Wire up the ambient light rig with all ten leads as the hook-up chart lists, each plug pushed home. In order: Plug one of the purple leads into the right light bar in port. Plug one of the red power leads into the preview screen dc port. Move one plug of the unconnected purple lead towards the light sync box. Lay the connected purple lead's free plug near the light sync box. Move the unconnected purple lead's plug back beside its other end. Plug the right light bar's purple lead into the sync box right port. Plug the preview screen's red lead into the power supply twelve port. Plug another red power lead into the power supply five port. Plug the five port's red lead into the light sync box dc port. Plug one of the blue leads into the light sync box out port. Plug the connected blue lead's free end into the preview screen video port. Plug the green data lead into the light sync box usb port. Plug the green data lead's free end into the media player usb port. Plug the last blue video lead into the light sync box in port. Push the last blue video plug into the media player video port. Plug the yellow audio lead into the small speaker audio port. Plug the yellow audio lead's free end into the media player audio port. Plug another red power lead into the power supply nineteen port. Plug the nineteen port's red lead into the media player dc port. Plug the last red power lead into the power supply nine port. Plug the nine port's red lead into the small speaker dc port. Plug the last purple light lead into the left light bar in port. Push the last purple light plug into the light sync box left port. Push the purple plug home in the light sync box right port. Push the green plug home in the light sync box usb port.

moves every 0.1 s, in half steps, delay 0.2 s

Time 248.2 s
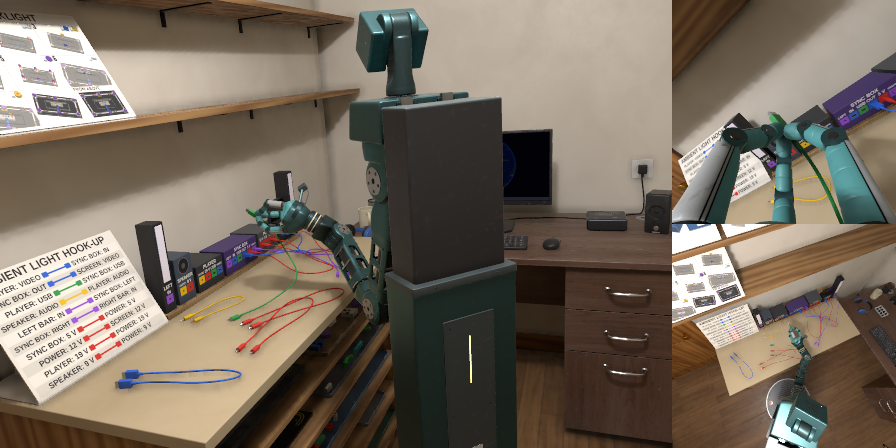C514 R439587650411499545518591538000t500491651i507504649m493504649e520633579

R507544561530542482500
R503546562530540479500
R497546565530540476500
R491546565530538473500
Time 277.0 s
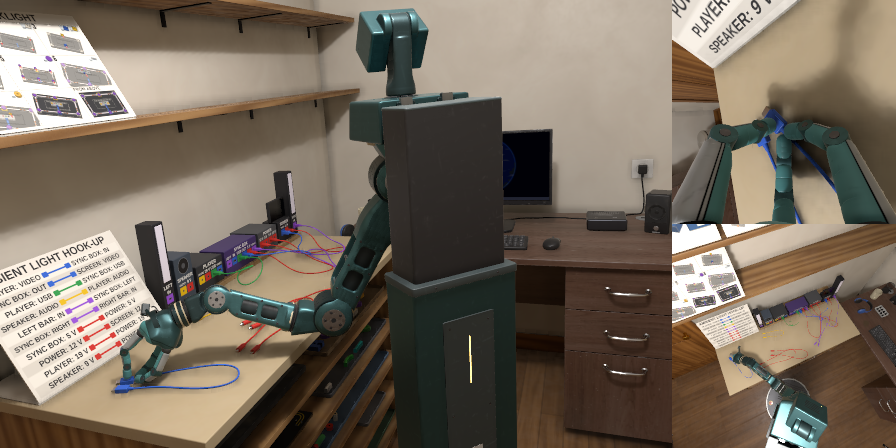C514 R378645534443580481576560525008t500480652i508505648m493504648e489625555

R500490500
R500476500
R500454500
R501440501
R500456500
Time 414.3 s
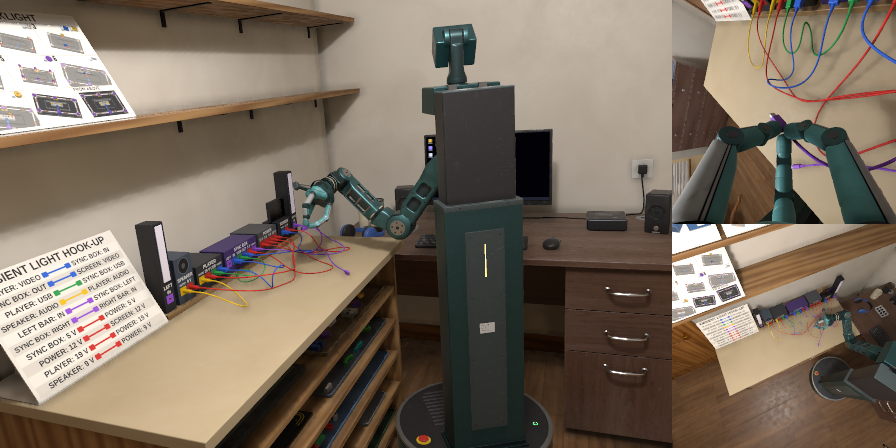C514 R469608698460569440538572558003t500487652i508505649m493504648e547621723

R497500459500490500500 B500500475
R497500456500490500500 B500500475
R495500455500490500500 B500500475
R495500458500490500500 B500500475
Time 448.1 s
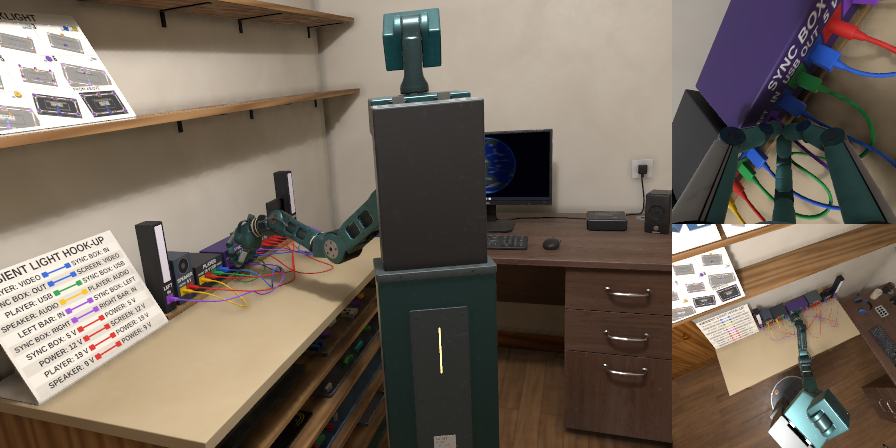C514 R408632691450580533577558474002t500488652i507504648m492504648e497605622

hold
R496506502501500499500
hold
R494506503500500500500
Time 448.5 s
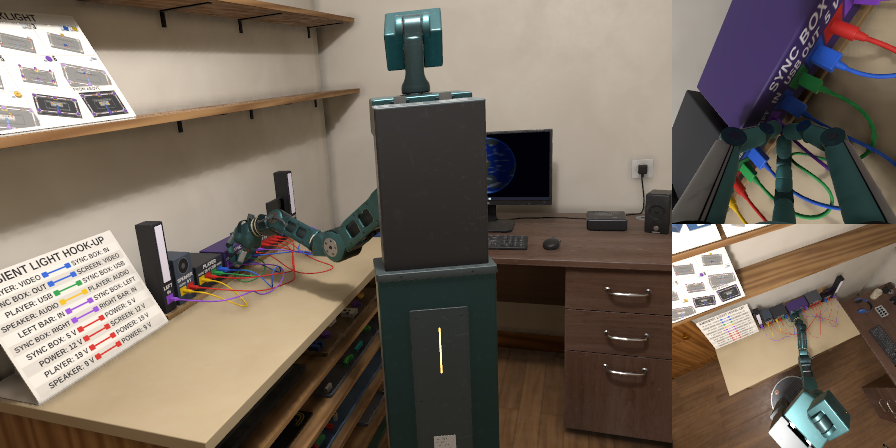C514 R408632691450580533577558474003t500488653i507504648m492505648e496604622

Rt500500499
hold
Rt500500498
R496504502t500495500i510506505m492505505
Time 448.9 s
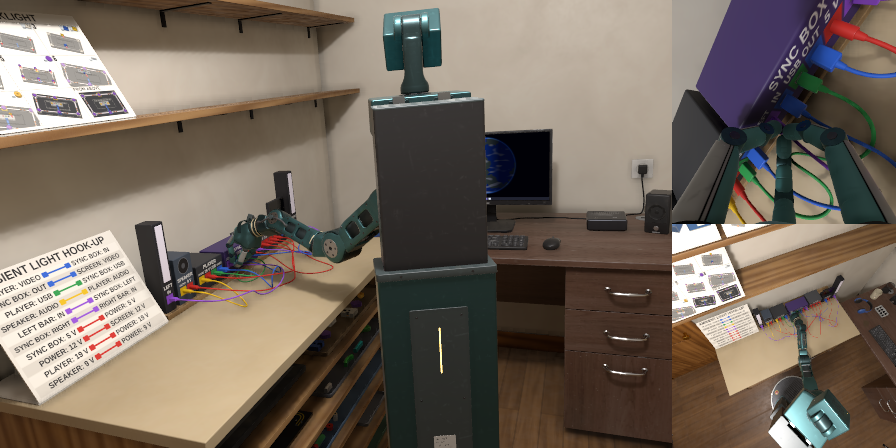C514 R408632691450580533577558474003t500488653i507504648m492505648e496605622

Ri511507505m490506505
R501498499i513508506m489506506
R510486495i506504502m494504503
R525464485506500505500i499500500m500500501
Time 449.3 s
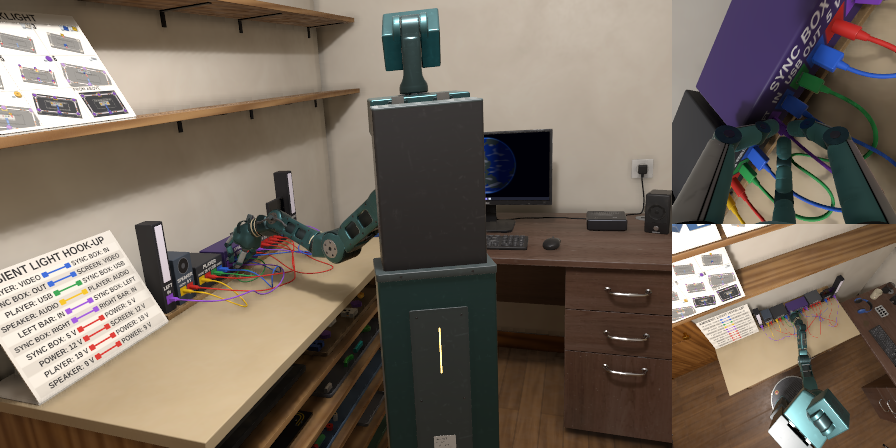C514 R407632691450580533577558474016t500483652i514508652m486508652e496605622

R540444471519500518500m503499499
R546438450528496526500
R536442416529488527500
R521454389528480523500
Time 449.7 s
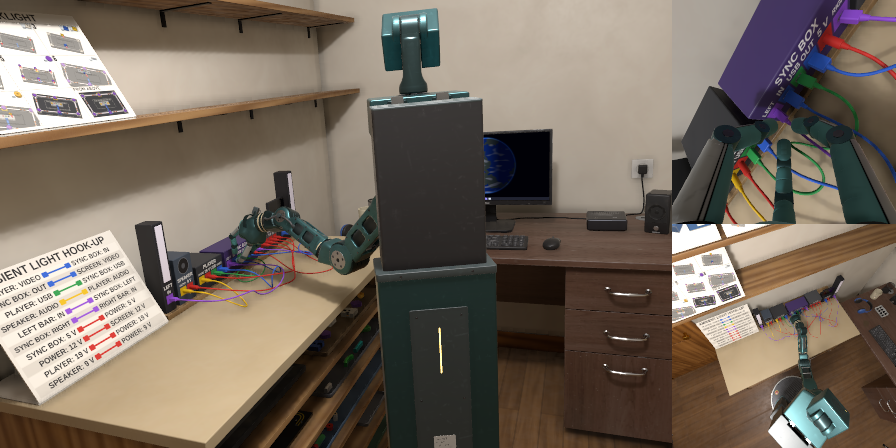C514 R413623687444573540572566480020t500483653i516509653m484509653e501612617

R506470375526474519500
R498482376522472515500
R498494381515476511500
R499500401509480508500
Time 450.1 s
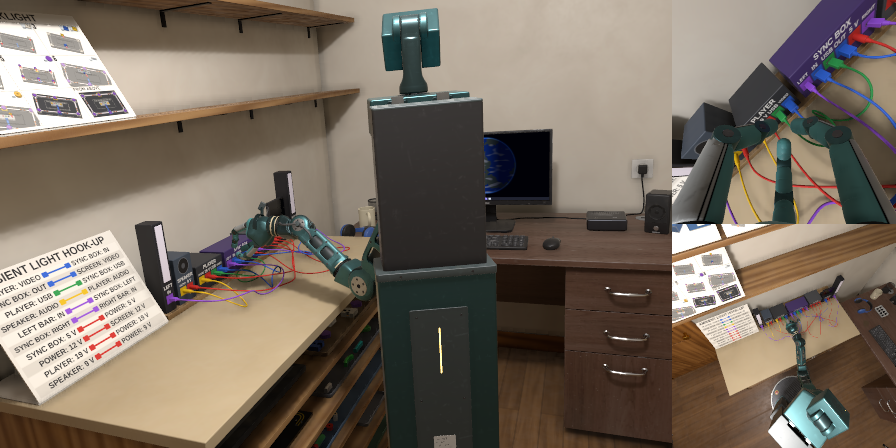C514 R417614663427554543561579505019t500483653i515509653m485509653e513626603

R499500445504488504500
R499500483
hold
hold
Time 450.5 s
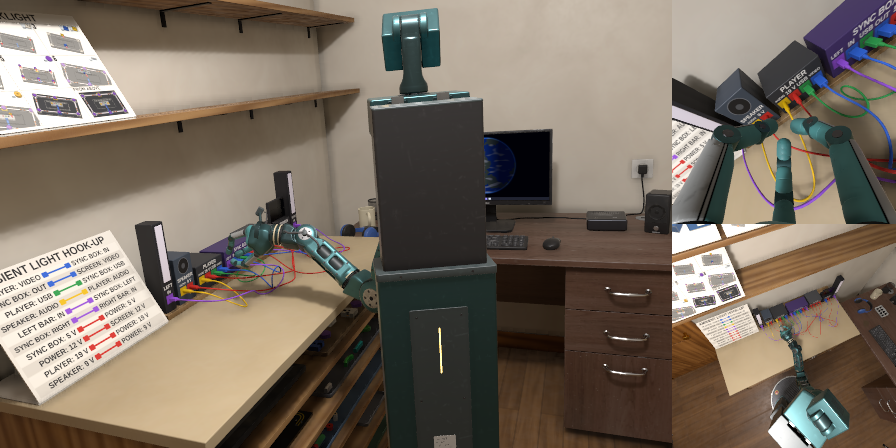C514 R417613646420548538556581517019t500483653i515509653m485509653e519631593

hold
hold
B500500494
B500500481
B500500464
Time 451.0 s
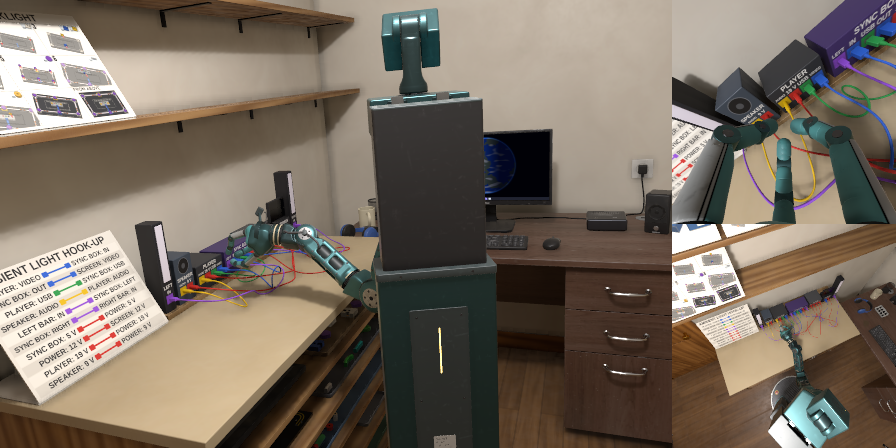C514 R417613646420548537556581517019t500483653i515509653m485509653e519631593

R501500501 B500500449
R503500503 B500500438
B500500433
B500500432
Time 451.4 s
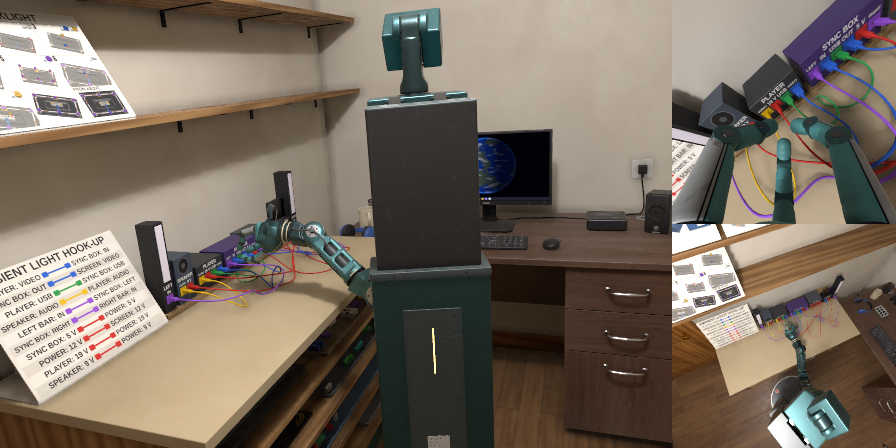C514 R426613658424548544558581512019t500483653i515509653m485509653e523631595

B500500436
B500500446
B500500459
B500500475
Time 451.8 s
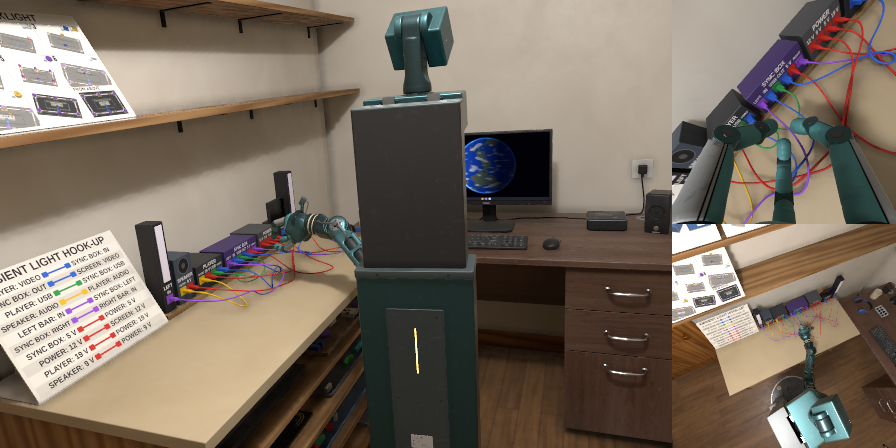C514 R449613680435548559559581500019t500483653i515509653m485509653e532631599

R499500499 B502500491
R497500497 B510500500
B523500501
B538500500
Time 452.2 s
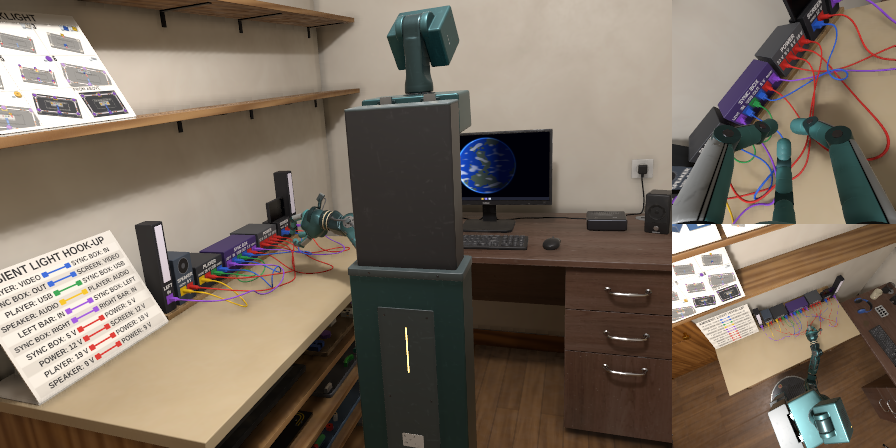C514 R460613688440548564559581495019t500483653i515509653m485509653e535631600

B549500499
B556500499
B559500498
B557500498
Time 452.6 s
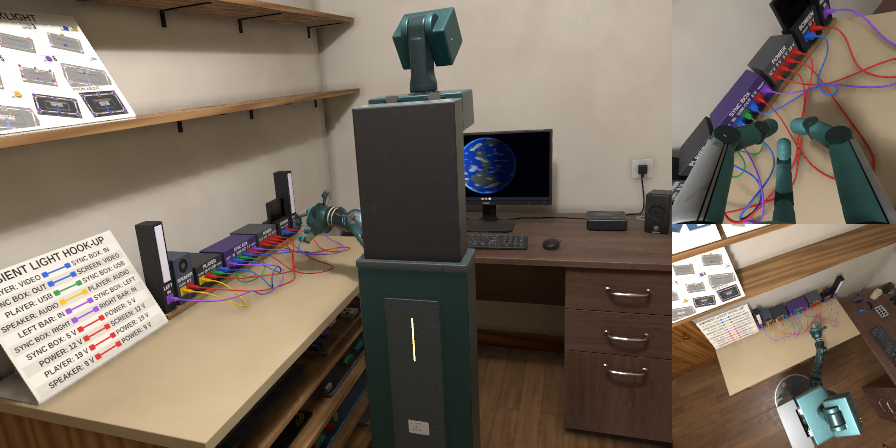C514 R465613701440548564559581495019t500483653i515509653m485509653e541631613

B551500498
B541500499
B528500499
B513500500
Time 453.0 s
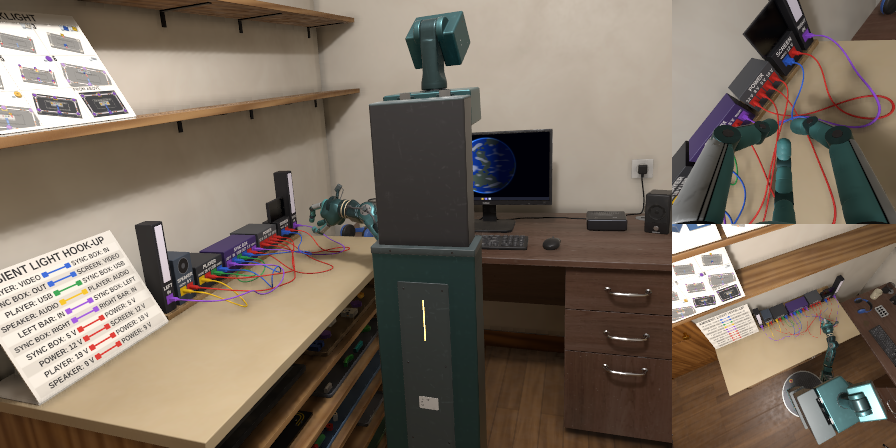C514 R475613724440548564559581494019t500483653i515509653m485509653e550631636

hold
hold
hold
hold
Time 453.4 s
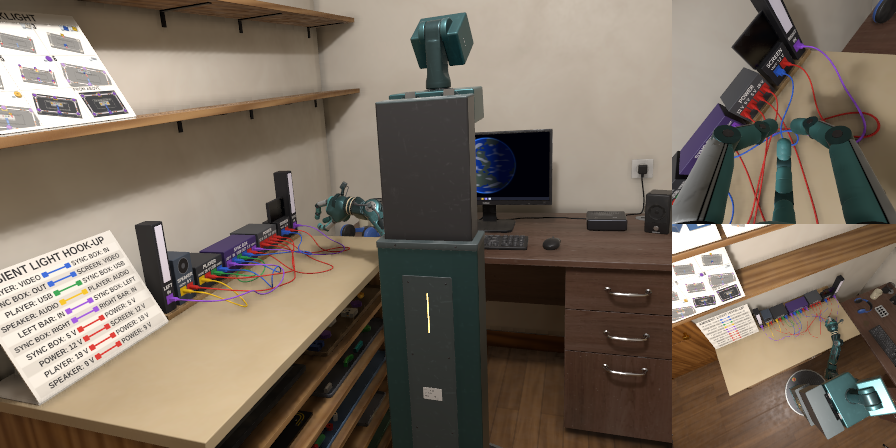C514 R478613731440548564559581494019t500483653i515509653m485509653e553631643

hold
hold
hold
hold
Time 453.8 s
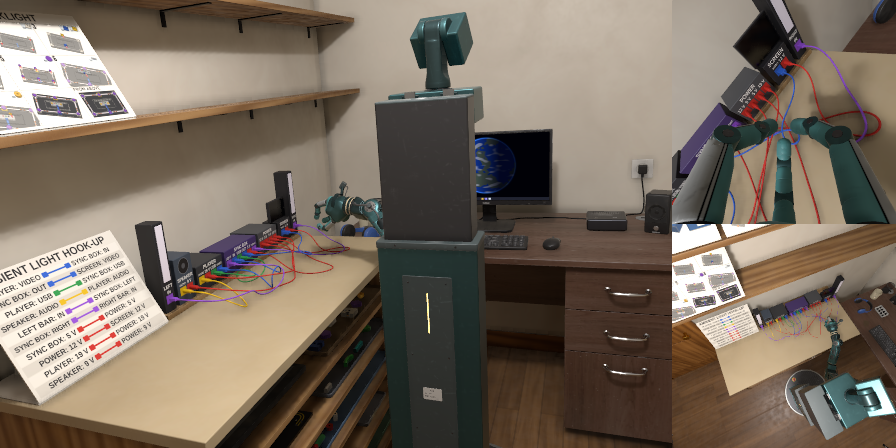C514 R478613731440548564559581494019t500483653i515509653m485509653e553631643

hold
R456504492492492500500
R411506481486486501500
R391506476482484499500
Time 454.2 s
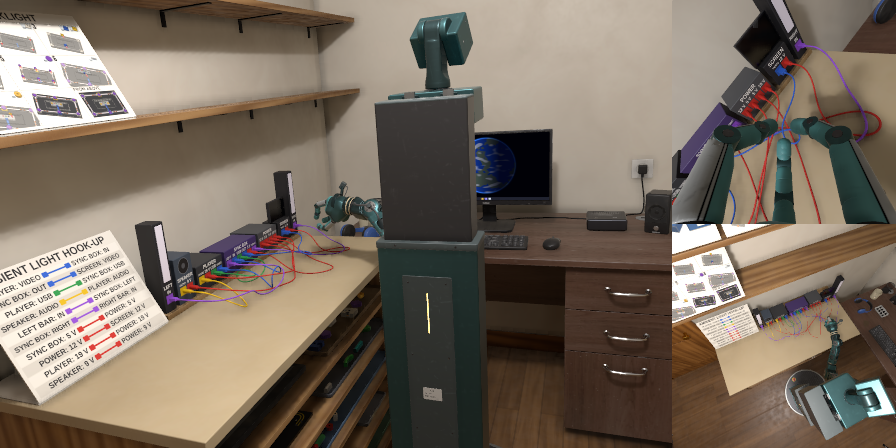C514 R478613731440548564559581494019t500483653i515509653m485509653e553631643

R392510479474486498500
R396514486472488495500
R401520493470490494500
R409526501468494490500
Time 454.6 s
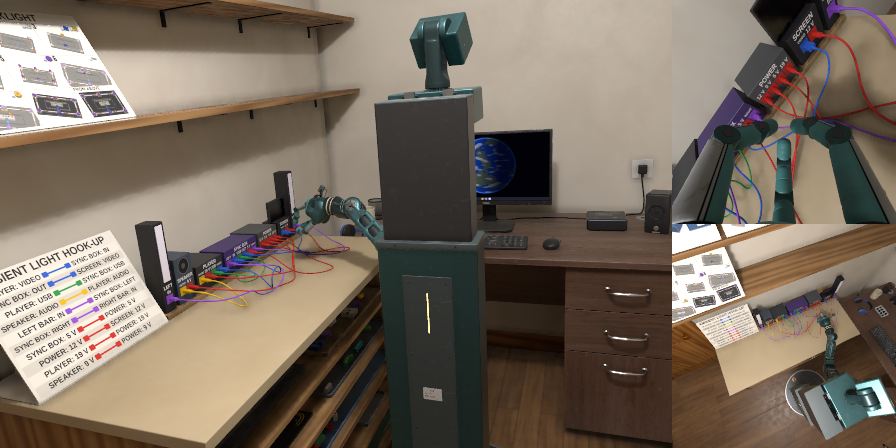C514 R457615726434556550560579489019t500483653i515509653m485509653e543625649

R418528506470496486500
R430526509474496484500
R444524508481496485500
R470514505490498491500
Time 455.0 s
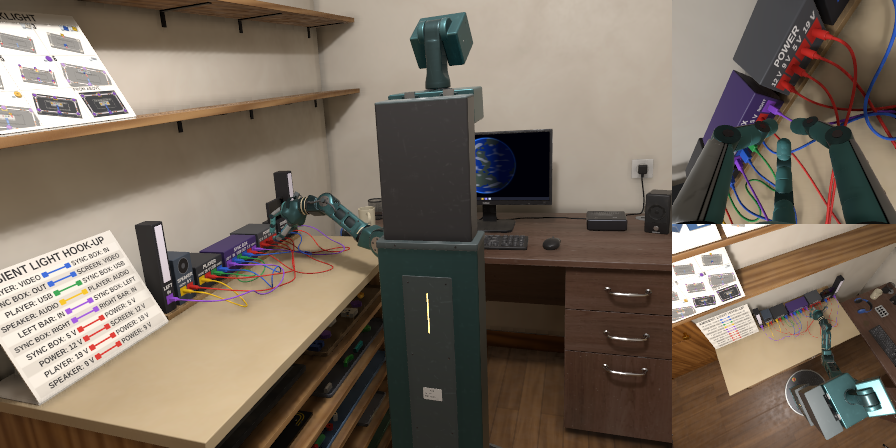C514 R437621725437571532567570475019t500483653i515509653m485509653e528614658

R492504500
hold
hold
hold
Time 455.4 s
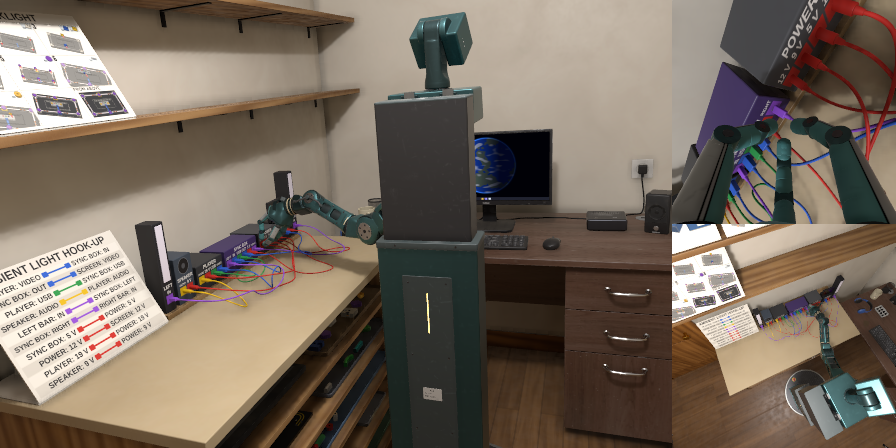C514 R429625726442578524572563470019t500483653i515509653m485509653e521606662

hold
R495508506500496500500
R491518510500492500500
R489522515500490500500
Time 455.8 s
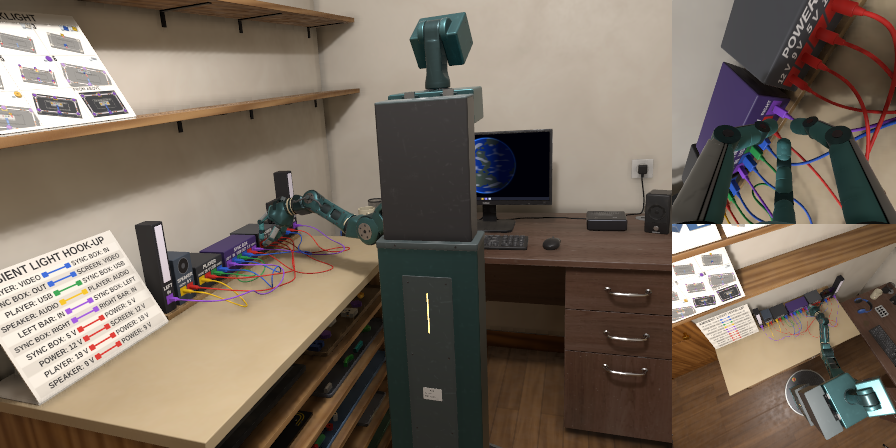C514 R429625726442578524572563471019t500483653i515509653m485509653e521606662

R488524513500492500500
R486522512501494501500
R487520505
R493512502500500500500
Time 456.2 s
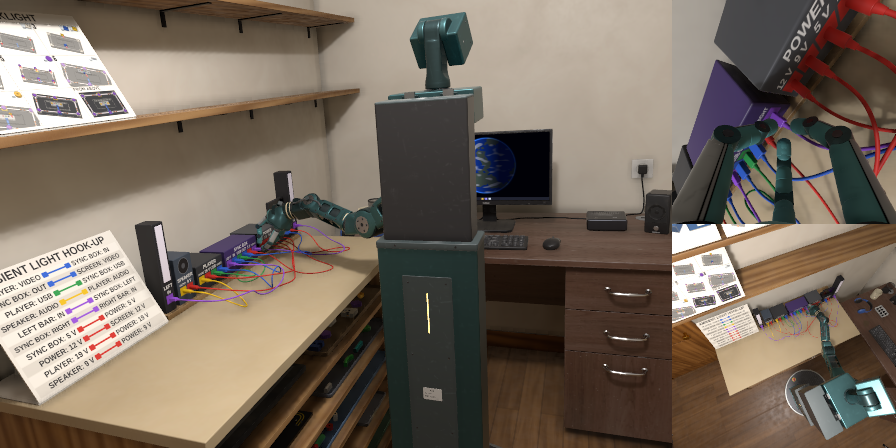C514 R426630728440578520574563475019t500483653i515509653m485509653e520601665

hold
hold
hold
Rt500505500i492495500m508495500
Ri484491491m516491491
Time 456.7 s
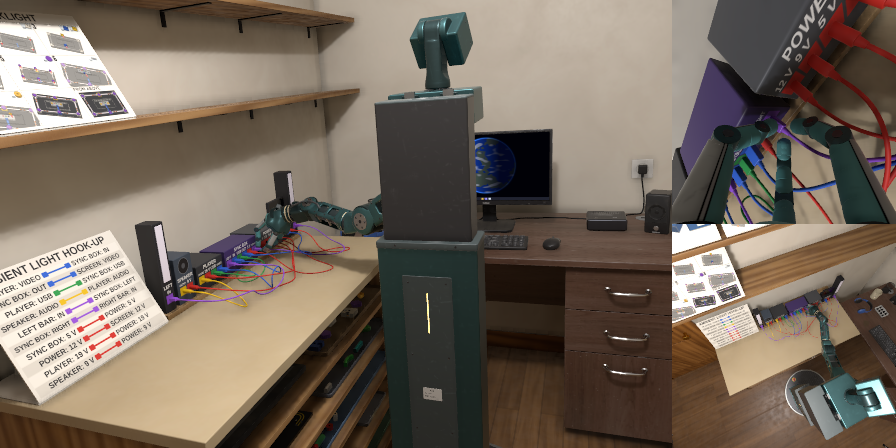C514 R425632729440578520574563476019t500483653i515509653m485509653e519599667

Ri484491491m516491491
Ri484491490m516491490
Ri485491490m515491490
Rt500501500
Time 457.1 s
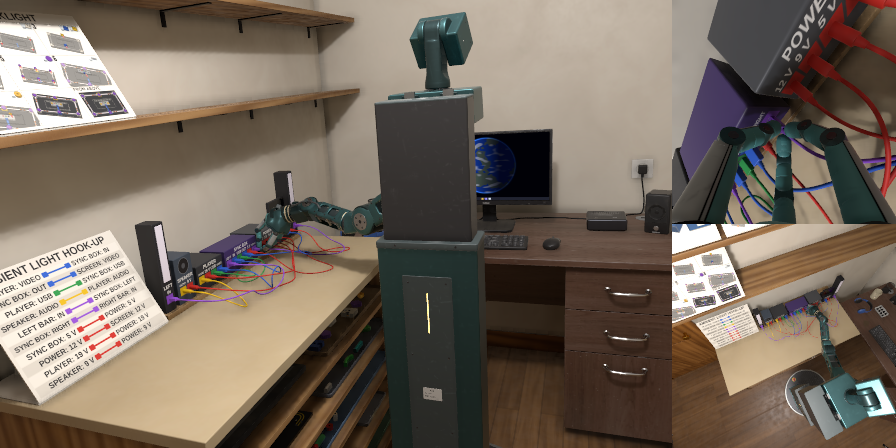C514 R424632729440578520574563476005t500487653i508505651m492505651e519599667

Rm515491489
Rt500502499
Rt500502499
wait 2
R499498499500502500500
R496498499500504500500
R493498496500506500500
R493500496500506500500
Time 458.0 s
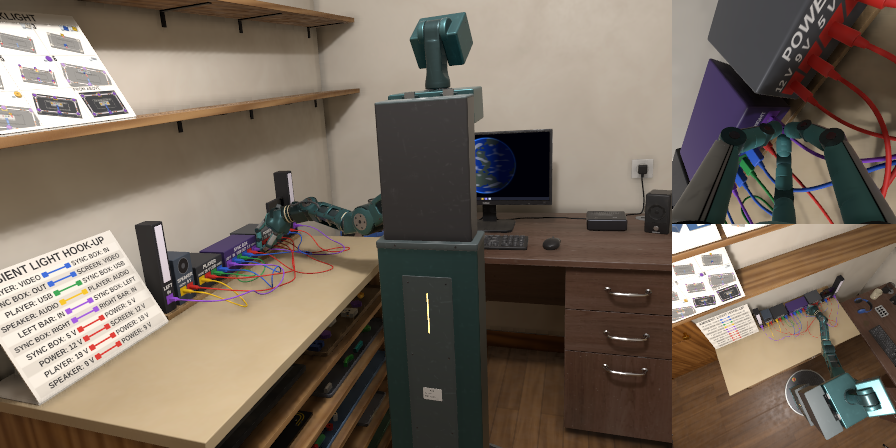C514 R424632729440578520574563475004t500489652i508505651m492505651e519599666

R490500496500506500500
R488502495500506500500
R487500496499506501500
R487500499
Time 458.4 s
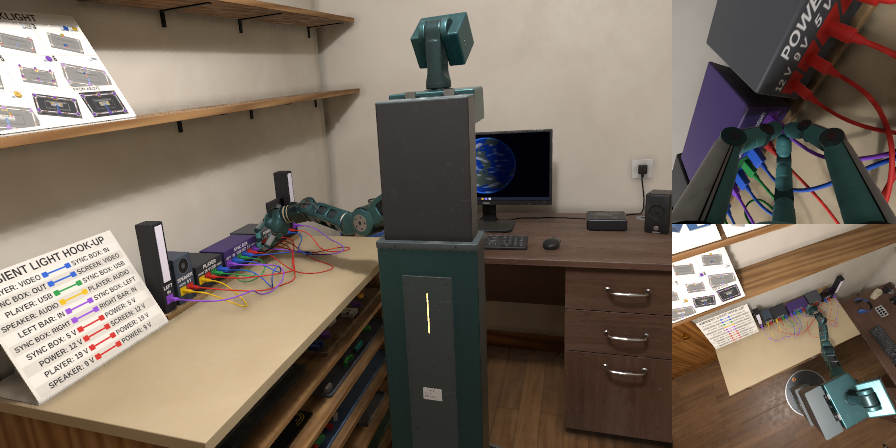C514 R424632728442578523573563472003t500489652i508505651m492505650e518600665

R486500501
R485500502
R485500505
R482500505
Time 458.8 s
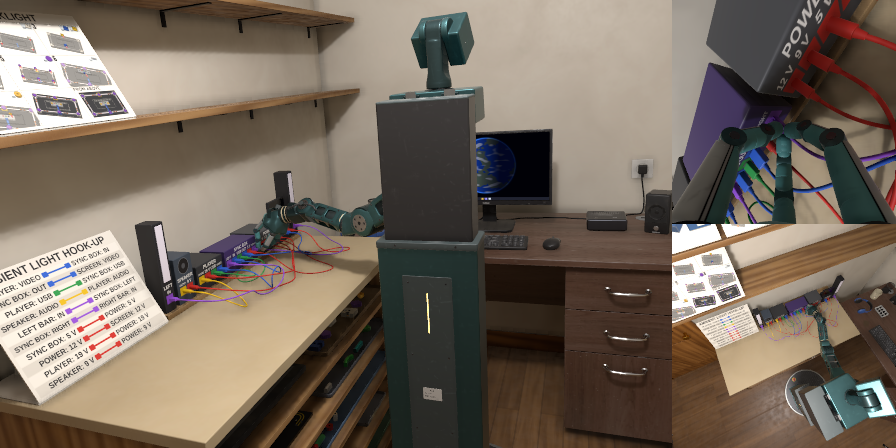C514 R423632728442578524572563470003t500489652i508505650m492505650e517600664

R496502502500500500500
Rt500497502
R494504500t500497501
R496500499501500501500
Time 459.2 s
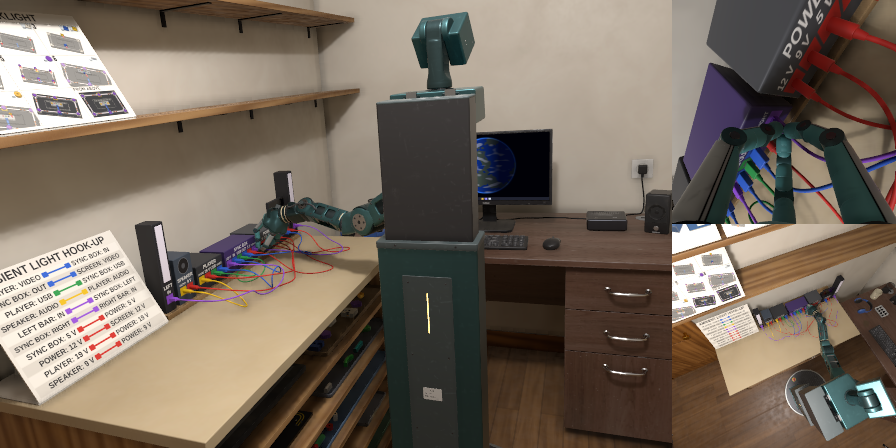C514 R423632728442578523572562470002t500489652i507504650m492505650e517599665

hold
hold
R494498497t500497500i507504503m494504503
R497498497i508505503m492504503
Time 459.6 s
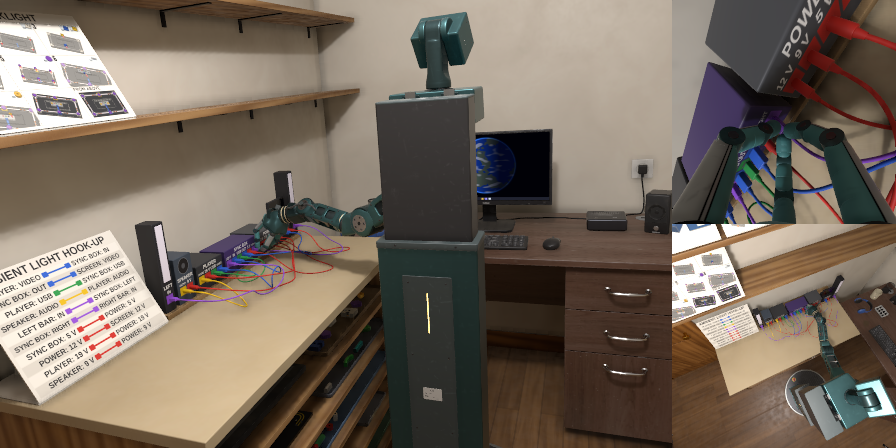C514 R423632728442578524572562470004t500487653i508504650m492505650e517600664

R504490496i509505503m491505503
R514480491501500501500i506504502m495503502
R522462476507500510500i501500500m499500500
R522452458513502515500i498499500
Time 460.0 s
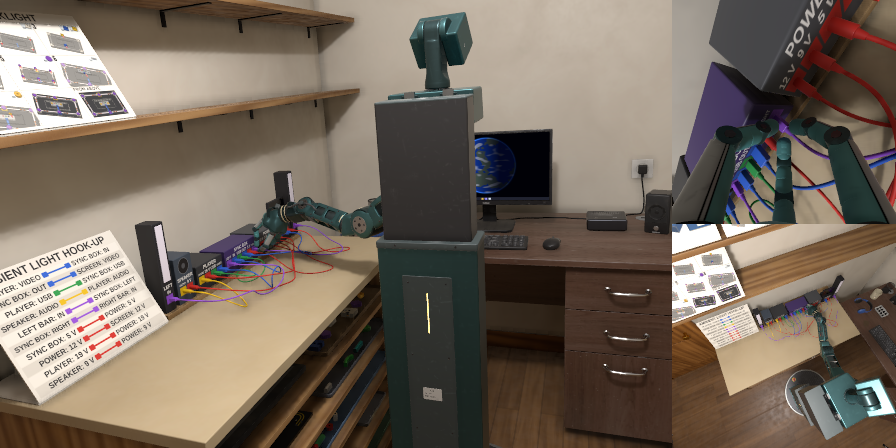C514 R423630727442578524572563470017t500484653i515509653m485509653e518601664

R510460439m502499500
R491474427
R476492429497500497500
R469506436493500493500
